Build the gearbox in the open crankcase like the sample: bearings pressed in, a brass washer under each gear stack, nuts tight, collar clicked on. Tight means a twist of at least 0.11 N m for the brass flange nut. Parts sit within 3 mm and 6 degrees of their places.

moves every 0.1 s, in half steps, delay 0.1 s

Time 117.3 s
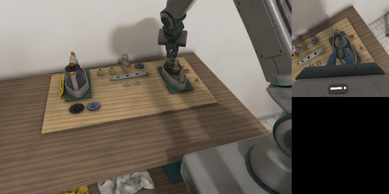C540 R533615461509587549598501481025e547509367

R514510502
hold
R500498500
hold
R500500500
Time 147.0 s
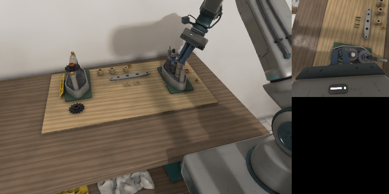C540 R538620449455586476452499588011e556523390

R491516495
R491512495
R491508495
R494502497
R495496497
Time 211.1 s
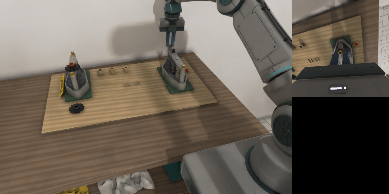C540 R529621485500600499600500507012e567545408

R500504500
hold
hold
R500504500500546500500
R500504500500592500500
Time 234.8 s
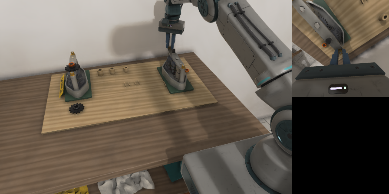C540 R529622486500600501415500552012e550545402

R500498498500616500500
R500498500500614500500
R500498500500614500500
R500498500500614500500
R500498500500614500500
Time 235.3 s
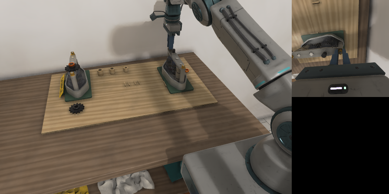C540 R529622486501600500499500600012e546547400

R500498500500614500500
R500498500500614500500
R500498500500608500500
R498498500500570500500
R500498500500530500500
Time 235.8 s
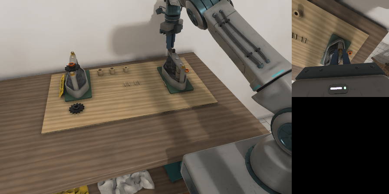C540 R530623485500600499581500558012e543548400

hold
hold
R500498500502498500515
R500498500502498500509
hold
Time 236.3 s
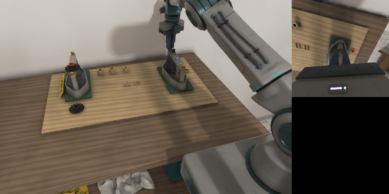C540 R530623485500600500584500553012e542548399

hold
hold
hold
R500500500500492500500
R500500500500456500500
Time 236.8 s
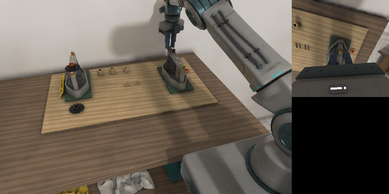C540 R529622485500600500584500554021e542548399

R500500500500414500500e506498503
R500500500500392500500
R502500500500386500500
R500498500500386500500
R500500498500384500500
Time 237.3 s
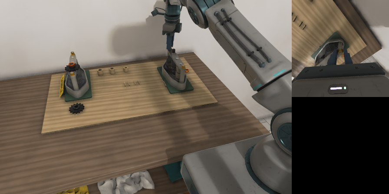C540 R529622486500600500521500598021e545546400

R500500500500386500500
R500500500500386500500
R502498500500386500500
R500500500500384500500
R500500500500386500500
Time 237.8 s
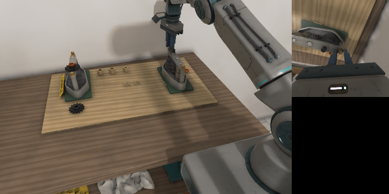C540 R529622485500600501436500577021e549545401

R500502500500386500500
R500500500500386498500
R500500500500386498500
R500500500500386500500
R502500500500386500500
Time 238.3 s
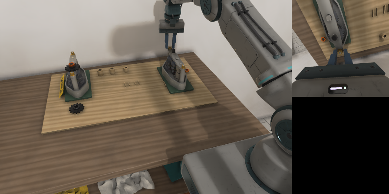C540 R529622485500600501403500477021e554544403

R500498500500384500500
R500498500500384500500
R500500500500386500500
R502500500500386500500e511500505
R500500500500386500500
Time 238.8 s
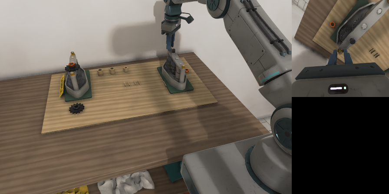C540 R529622485499600500468500405021e559544405

R500500500500386500500
R500500500500386500500
R500500500500386500500
R500500500500386500500
R500500498500392500500
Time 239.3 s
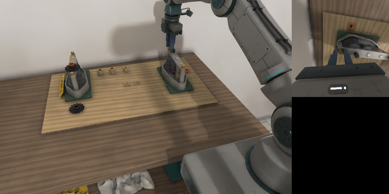C540 R529622485500600500563500422021e563545406

R502500500500430500500
R500500500500472500500
R500500500
R500500498500500500500
hold
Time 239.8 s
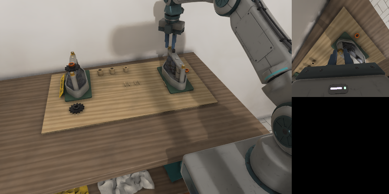C540 R529622485500600499589500454021e564545407

R500500500500500500479
hold
hold
hold
R500500500500508500500
R500500500500544500500
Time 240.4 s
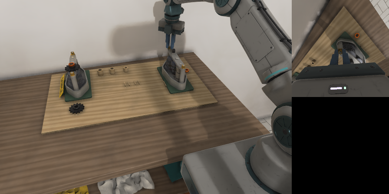C540 R529622485500600500589500454012e564545407

R500500500500584500500
R500500500500608500500
R500500500500614500500
R500500500500614500500
R502500500500612500500
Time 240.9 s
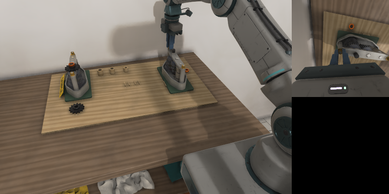C540 R529622485499600500530500404012e560544405

R502500500500612500500
R502500500500612500500
R502500500500614500500
R502500498500614500500
R502500498500614500500
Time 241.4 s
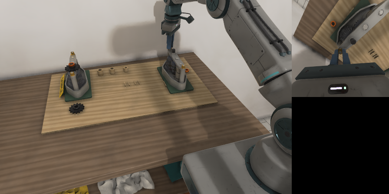C540 R529622485499600501436500423012e556544404

R502500498498612500500
R502500498498612500500
R500500498498614500500
R500500498500614498500
R500500498500612500500
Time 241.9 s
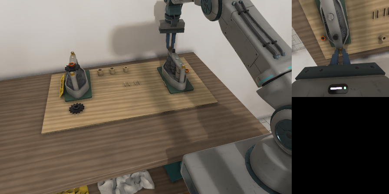C540 R529622486500600501400499502012e553544403

R500500498500612500500
R500500498498614500500
R500500498498614500500
R500500498500610500500
R500500498500596500500
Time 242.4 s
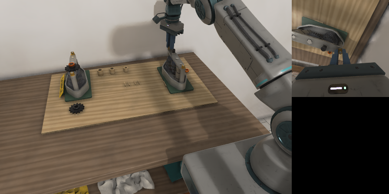C540 R529623486500600500455500589012e548546401

R500500498500576500500
R500500500500544500500
R502500500500518500500
hold
hold
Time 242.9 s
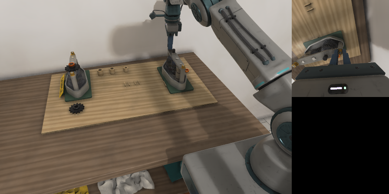C540 R529623486500600500498500600014e546546401

R502500498500500500524
hold
R500498500
hold
R498496500
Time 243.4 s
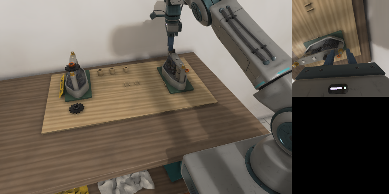C540 R529622485500600500498500600038e546546401

R495478497
R486456490500500502500
R464450471501500506500e482462472
R439462452499502508500
R417478439499502510500
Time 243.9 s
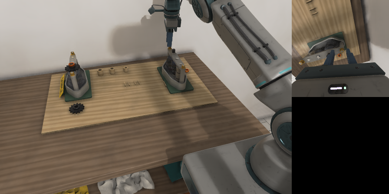C540 R524615482498600500498500600038e543540395

R410488434500500512500
R407496430500500514500
R407500428498502514500
R407506428498502514500
R409508430500500514500
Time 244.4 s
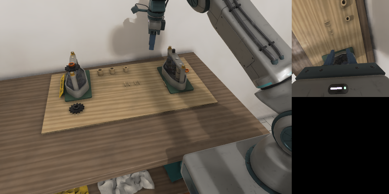C540 R501613465487599500500500600038e536530383

R409510430500500514500
R407512430500500514500
R407518430500500514500
R407520430500502514500
R410524432500502514500
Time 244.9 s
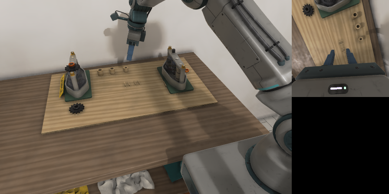C540 R477616447475597500500500600038e530526374

R410526432500500514500
R411528430500500514500
R413528429500500512500
R414532431500502512500
R414536433500502514500
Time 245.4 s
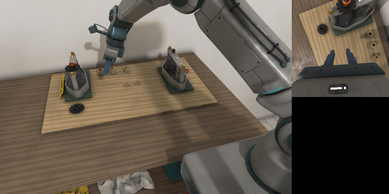C540 R455623430464593501501500600038e523528367

R414540433500502514500
R414542435500500514500
R417550439500500512500
R424558446500500512500
R444558459
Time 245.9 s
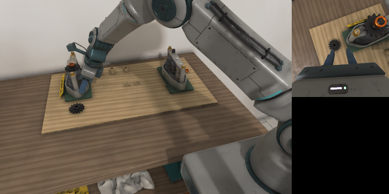C540 R433635414454589501502500600038e515536364

R468552474501500506500e475536497
R486532488e488520500
hold
hold
hold
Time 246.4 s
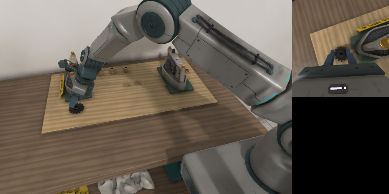C540 R426644409451587501502500600038e512541364

hold
hold
R502510502
R502518502
R502524502
R500522500
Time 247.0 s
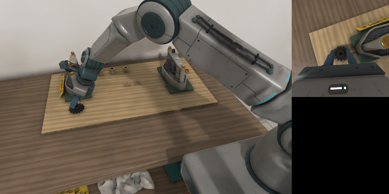C540 R427646409451587501502500600038e511543365

R502518500
R500512500
hold
R500502500
hold
